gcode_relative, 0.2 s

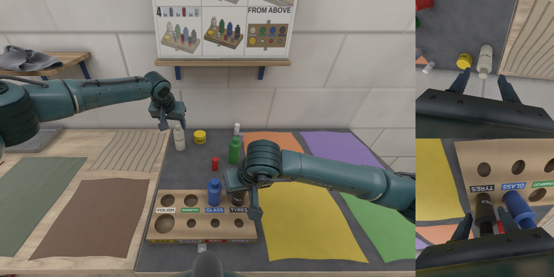R 419 -93 929, 34 6 -94, -18 98 0, 57. L 667 124 984, 42 -7 -91, 17 99 0, 62. Base. Head 0 39. Camera 115 0 1365, 78 0 -63, 0 -100 0

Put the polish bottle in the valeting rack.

T1 G91 G1 X-1.1 Y-1.5 Z28.4
